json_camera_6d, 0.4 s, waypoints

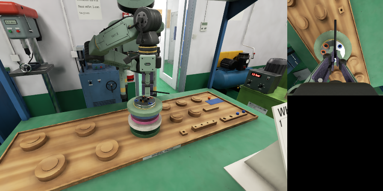R 15 -15 515, 1 89 45, -4 45 -89, 4. Base. Camera 418, -1 -89 -45
{"arm": {"position": [0.015, -0.015, 0.515], "rotation": [0.999, 0.009, -0.036, -0.036, 0.455, -0.890], "gripper": 0.004}, "base": [0.000, 0.000, 0.000]}

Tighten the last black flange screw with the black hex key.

{"arm": {"position": [0.015, -0.015, 0.517], "rotation": [0.595, -0.372, 0.712, 0.804, 0.258, -0.537], "gripper": 0.000}, "base": [0.000, 0.000, 0.001]}
